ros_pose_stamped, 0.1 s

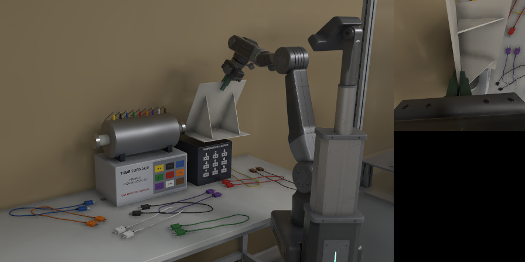R 624 296 466, 26 47 -84, -75 -46 -48, 3. Base. Camera -1393 466 781, 97 -3 -25, -2 -100 1
pose: {position: {x: 0.6240, y: 0.2961, z: 0.4665}, orientation: {x: -0.853, y: 0.440, z: -0.009, w: 0.279}}
gripper: {position: 0.0028}
base: {forward: 0.0000, left: 0.0000, turn_left: 0.000}

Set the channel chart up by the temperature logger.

pose: {position: {x: 0.6469, y: 0.3146, z: 0.4614}, orientation: {x: -0.863, y: 0.421, z: -0.005, w: 0.281}}
gripper: {position: 0.0000}
base: {forward: 0.0000, left: -0.0001, turn_left: 0.000}
